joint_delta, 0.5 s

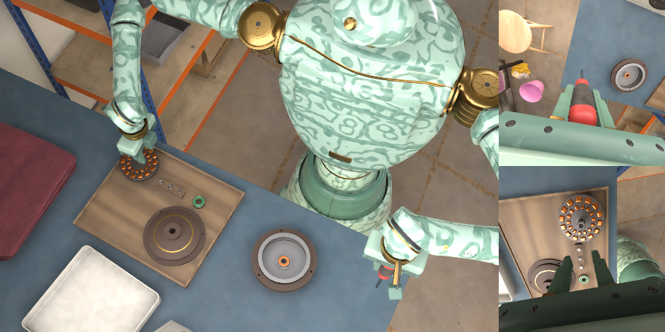R joints 67 95 -80 119 109 -87 -40, 319 -465 151, 0 0 -100, -100 -1 0, 33. L joints 94 42 -71 111 146 -136 -60, 431 185 322, 0 0 -100, 0 -100 0, 29. Torso joints 364. Base. Camera 855 114 1545, -39 -20 -90, -40 92 -4

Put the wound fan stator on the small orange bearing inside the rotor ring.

R485534486446502551397503 L501500500500501500501490 B500500500
